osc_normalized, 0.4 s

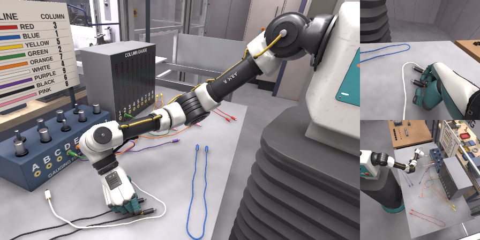R 341 -371 -4, -35 14 -92, 38 92 0, 10, tips 18 29 106, 18 64 107, 6 43 74, -10 40 66, -22 39 60. Base. Camera 583 -34 515, -67 -56 -48, -67 74 8

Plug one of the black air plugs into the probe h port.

[-0.009, -0.001, 0.005, 0.000, 0.000, 0.000, 0.93, -0.001, 0.033, 0.006, 0.005, -0.027, 0.001, 0.000, 0.000, 0.000, 0.000, 0.000, 0.000, 0.000, 0.000, 0.000, 0.000, 0.000, 0.000]
